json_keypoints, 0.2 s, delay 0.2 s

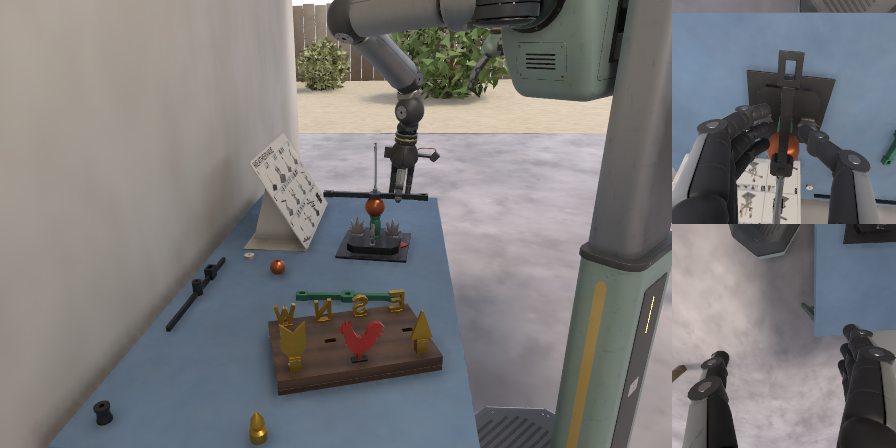R 460 -372 433, 0 0 -100, 76 65 0, 126, tips 0 -75 145, 23 74 147, 0 74 147, -23 74 147. L 480 33 169, 12 1 -99, -62 78 -6, 32, tips 0 26 145, 23 -24 147, 0 -23 147, -23 -24 146. Base. Camera -440 1050 609, 71 -60 -36, -65 -76 -2
{"right": {"points": [459.8, -372.2, 553.2, 403.9, -419.5, 433.4, 515.5, -325.2, 433.1], "thumb": [0.0, -75.3, 145.1], "index": [23.0, 73.6, 146.7], "middle": [0.0, 73.6, 146.7], "ring": [-23.0, 73.6, 146.7]}, "left": {"points": [466.5, 30.9, 287.9, 464.4, 52.9, 167.2, 496.3, 12.4, 170.2], "thumb": [0.0, 25.9, 144.8], "index": [23.0, -23.7, 146.6], "middle": [0.0, -23.4, 147.1], "ring": [-23.0, -23.7, 146.4]}, "base": [0.0, 0.0, 0.000]}

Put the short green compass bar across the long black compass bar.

{"right": {"points": [459.7, -372.1, 553.2, 403.8, -419.5, 433.4, 515.4, -325.3, 433.1]}, "left": {"points": [457.3, 42.2, 325.6, 451.2, 63.0, 204.8, 483.8, 22.4, 207.4], "thumb": [0.0, 26.1, 144.6], "index": [23.0, -23.6, 146.5], "middle": [0.0, -23.5, 147.0], "ring": [-23.0, -23.8, 146.3]}, "base": [0.1, 0.0, 0.000]}
